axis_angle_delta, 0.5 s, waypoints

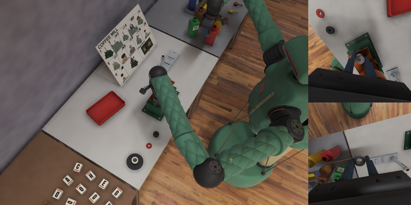R 509 -303 241, 0 0 -100, 38 93 0, 34. L 741 136 143, 0 0 -100, 46 -89 0, 26. Camera 691 897 1384, 4 -51 -86, -99 -15 4

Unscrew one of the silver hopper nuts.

right position: -0.1 0.0 0.1; rotation: -0.99 -0.02 0.14 0.1; gripper: 0.0
left position: 0.0 0.0 0.5; rotation: 0.00 0.00 1.00 42.5; gripper: 0.0
